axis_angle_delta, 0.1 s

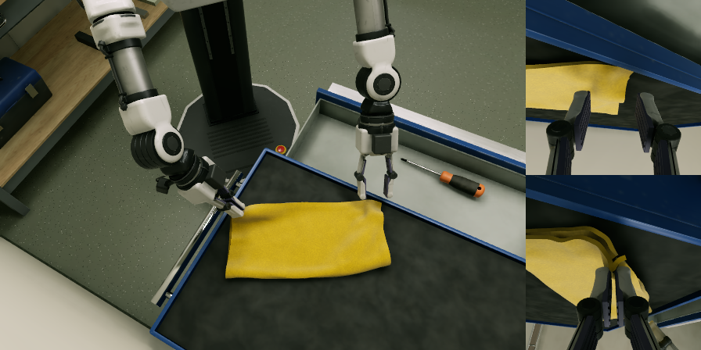R 739 -113 1016, 29 45 -84, -90 42 -9, 3. L 784 171 1010, 65 -16 -74, 24 97 0, 40. Camera 1087 -117 1766, -47 9 -88, 28 96 -5

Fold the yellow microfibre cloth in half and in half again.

right position: 0.2 -0.3 0.0; gripper: 0.0
left position: 0.0 -0.3 0.1; rotation: 0.01 0.24 0.97 0.5
